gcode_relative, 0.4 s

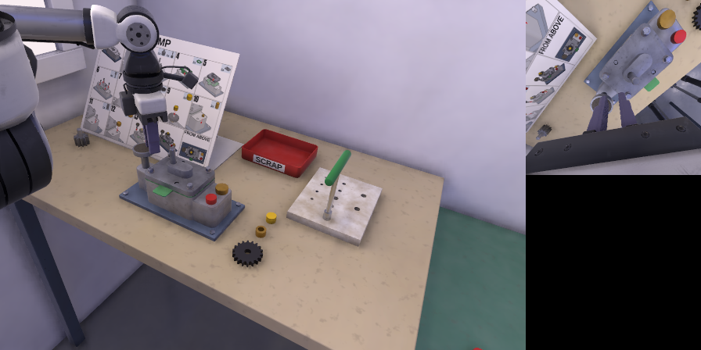R 588 132 131, 0 -1 -100, -56 -83 0, 19. Base. Camera 124 -336 517, 74 34 -58, 46 -88 7

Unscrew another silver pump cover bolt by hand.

G91 G1 X-10.0 Y-6.3 Z-3.2 A0.3 B-0.1 C-43.0 S19.2
